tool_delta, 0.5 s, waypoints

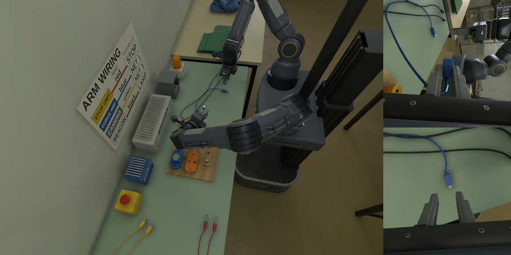R 124 877 845, -5 100 4, 50 -1 86, 28. L 0 819 589, 49 31 81, 36 -92 14, 15. Base. Camera 982, -7 85 52, 100 8 0

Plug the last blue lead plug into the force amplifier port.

R493506538501497509500 L500500500500500500485 B500500500
